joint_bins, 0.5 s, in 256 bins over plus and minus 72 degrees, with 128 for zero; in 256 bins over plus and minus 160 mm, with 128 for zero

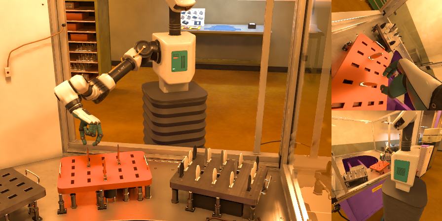R joints 39 52 72 77 -93 -77, 510 -522 207, 27 -12 -95, 42 91 0, 27, tips 15 26 124, 24 68 126, 6 67 125, -10 40 66, -21 39 59. Torso joints 460. Base. Camera 1983 -637 879, -90 26 -35, 28 96 0

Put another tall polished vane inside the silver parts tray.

128 130 126 130 127 124 71 128 128 128 128 128 128 128 128 128 128 128 128 128 128 128 128 128 128 128
